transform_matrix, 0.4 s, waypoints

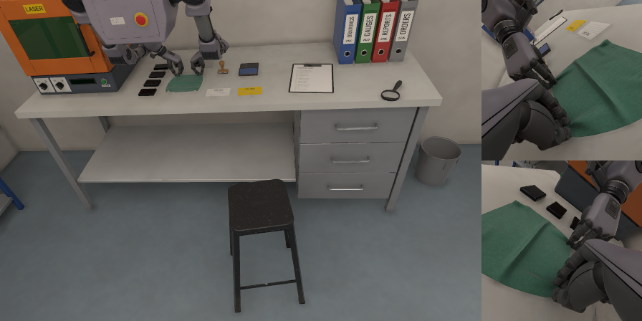R 494 -51 895, 0 0 -100, 7 100 0, 3, tips 15 36 124, 21 54 126, 5 54 125, -11 40 66, -27 38 60. L 493 81 895, 0 0 -100, -8 100 0, 1, tips 15 -38 124, 21 -54 126, 5 -54 125, -11 -40 66, -27 -37 60. Base. Camera -1213 -550 1773, 73 14 -67, 10 -99 -9
right matrix: -0.998 0.066 -0.003 0.494 0.066 0.998 0.005 -0.051 0.003 0.005 -1.000 0.895; gripper: 0.003; thumb: 0.015 0.036 0.124; index: 0.021 0.054 0.126; middle: 0.005 0.054 0.125; ring: -0.011 0.040 0.066; little: -0.027 0.038 0.060
left matrix: -0.997 -0.077 0.001 0.493 -0.077 0.997 0.002 0.081 -0.001 0.002 -1.000 0.895; gripper: 0.001; thumb: 0.015 -0.038 0.124; index: 0.021 -0.054 0.126; middle: 0.005 -0.054 0.125; ring: -0.011 -0.040 0.066; little: -0.027 -0.037 0.060
base: 0.000 0.000 0.000

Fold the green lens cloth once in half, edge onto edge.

right matrix: -0.998 0.066 -0.005 0.494 0.066 0.998 0.003 -0.047 0.005 0.003 -1.000 0.893; gripper: 0.000; thumb: 0.015 0.043 0.125; index: 0.021 0.047 0.124; middle: 0.005 0.047 0.125; ring: -0.011 0.040 0.067; little: -0.027 0.037 0.060
left matrix: -0.997 -0.078 0.000 0.493 -0.078 0.997 0.004 0.078 0.000 0.004 -1.000 0.894; gripper: 0.000; thumb: 0.015 -0.044 0.124; index: 0.020 -0.047 0.125; middle: 0.005 -0.047 0.126
